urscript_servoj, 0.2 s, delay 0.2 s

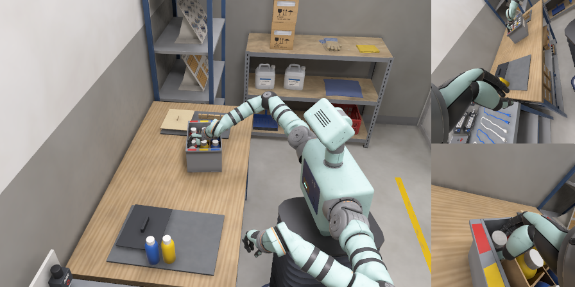R joints 53 95 -70 96 60 -50 120, 512 -544 133, 32 13 -94, 56 -82 8, 38, tips 12 10 105, 18 62 105, 3 60 106. L joints 28 100 1 120 147 -79 1, 363 280 341, 4 -4 -100, -50 86 -6, 12, tips 12 -27 105, 17 -52 105, 4 -51 106. Torso joints 303. Base. Camera 554 993 1307, -8 -80 -60, -99 11 -1
servoj([0.9188, 1.6532, -1.2233, 1.6813, 1.0452, -0.8744, 2.0884]) # right
rq_move(134) # right
set_thumb([0.012, 0.010, 0.105]) # right
set_index([0.018, 0.062, 0.105]) # right
set_middle([0.003, 0.060, 0.106]) # right
servoj([0.4843, 1.7420, 0.0229, 2.0980, 2.5734, -1.3790, 0.0124]) # left
rq_move(218) # left
set_thumb([0.012, -0.027, 0.105]) # left
set_index([0.017, -0.052, 0.105]) # left
set_middle([0.004, -0.051, 0.106]) # left
set_torso([0.303])
set_base([0.000, 0.000, 0.0000])

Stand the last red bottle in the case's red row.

rq_move(148) # right
set_thumb([0.013, 0.017, 0.104]) # right
set_index([0.018, 0.063, 0.105]) # right
set_middle([0.003, 0.063, 0.105]) # right
servoj([0.4868, 1.7416, 0.0205, 2.0977, 2.5732, -1.3794, 0.0127]) # left
set_index([0.018, -0.052, 0.105]) # left
set_middle([0.004, -0.052, 0.106]) # left
